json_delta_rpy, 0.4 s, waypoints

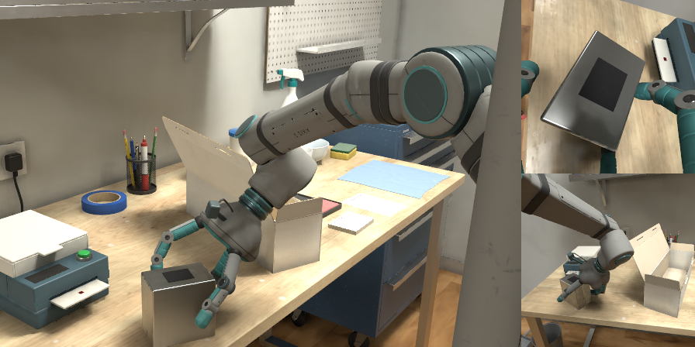R 530 396 66, -20 68 -71, 96 29 0, 112, tips 0 -105 176, 40 24 179, -40 23 179. Camera -437 436 598, 93 -17 -31, -16 -99 4

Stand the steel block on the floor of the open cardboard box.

{"arm": {"position": {"x": 1.6, "y": 0.7, "z": 5.8}, "rotation": {"roll": -1.4, "pitch": -0.5, "yaw": -1.0}, "grip": 0.65, "thumb": {"thumb_x": 0.0, "thumb_y": -13.7, "thumb_z": -3.2}, "index": {"index_x": -0.1, "index_y": -0.2, "index_z": 0.1}, "middle": {"middle_x": 0.4, "middle_y": 0.1, "middle_z": 0.2}}}
